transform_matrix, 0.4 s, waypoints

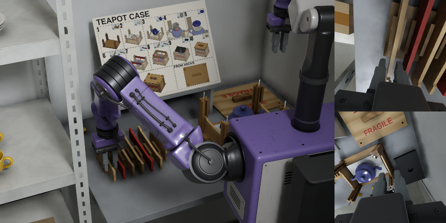R 626 -226 301, 0 0 -100, -9 -100 0, 18. L 481 407 41, 0 0 -100, 13 -99 0, 20. Base. Camera -890 628 1133, 80 -24 -54, -28 -96 1
right matrix: 0.996 -0.087 -0.001 0.626 -0.087 -0.996 0.004 -0.226 -0.001 -0.004 -1.000 0.301; gripper: 0.018
left matrix: 0.992 0.125 0.002 0.481 0.125 -0.992 -0.005 0.407 0.001 0.005 -1.000 0.041; gripper: 0.020
base: 0.000 0.000 0.000

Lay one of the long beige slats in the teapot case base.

left matrix: 0.992 0.124 0.002 0.481 0.124 -0.992 -0.004 0.407 0.002 0.005 -1.000 0.040; gripper: 0.000
